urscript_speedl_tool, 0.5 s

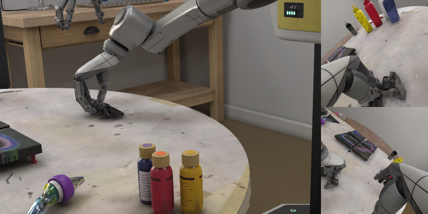R -218 144 1451, 0 100 0, -78 0 -62, 104, tips 9 -10 133, 25 112 135, 7 113 135, -11 113 131. L -185 340 1266, 0 100 0, 99 0 15, 0, tips 17 -43 134, 26 -56 136, 5 -53 136, -11 -52 131. Camera 357, -1 26 96, 100 5 0

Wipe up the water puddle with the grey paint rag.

speedl(in_tool([0.000, 0.000, 0.000, 0.00, 0.00, 0.00]), a=5) # right
rq_move(0) # right
set_thumb([0.000, 0.000, 0.000]) # right
set_index([0.000, 0.000, 0.000]) # right
set_middle([0.000, 0.000, 0.000]) # right
set_ring([0.000, 0.000, 0.000]) # right
speedl(in_tool([0.000, -0.042, -0.002, 0.00, 0.00, 0.00]), a=5) # left
rq_move(254) # left
set_thumb([0.000, 0.000, 0.000]) # left
set_index([0.000, 0.000, 0.000]) # left
set_middle([0.000, 0.000, 0.000]) # left
set_ring([0.000, 0.000, 0.000]) # left
